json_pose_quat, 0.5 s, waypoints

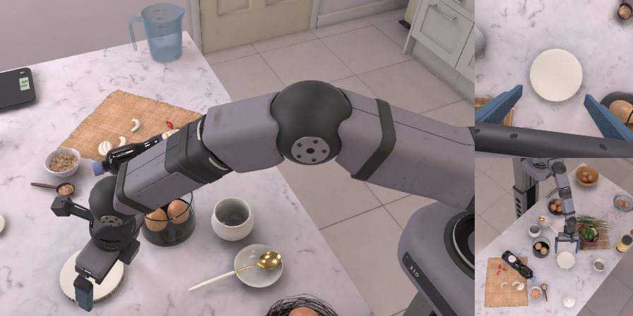R 578 -314 48, 19 -21 -96, -73 -68 0, 128. Camera 520 163 809, -27 -63 -73, -92 40 0
{"arm": {"position": [0.578, -0.314, 0.048], "rotation": [0.056, 0.907, -0.396, 0.131], "gripper": 0.128}}

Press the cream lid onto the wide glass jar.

{"arm": {"position": [0.584, -0.321, 0.025]}}
